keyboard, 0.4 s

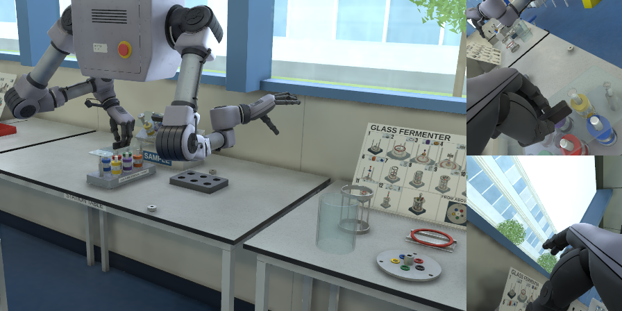R 180 322 1642, 83 50 26, 48 -87 15, 96, tips 15 -12 123, 26 105 124, 5 106 125, -16 106 122, -40 102 103. L -411 481 1849, 3 100 -4, -80 5 59, 7, tips 15 -36 124, 21 -59 125, 5 -58 125, -12 -43 55, -28 -40 51. Base. Camera 1425, 1 27 96, 100 -3 0

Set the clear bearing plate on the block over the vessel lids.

L> a1 f9 s1 x7
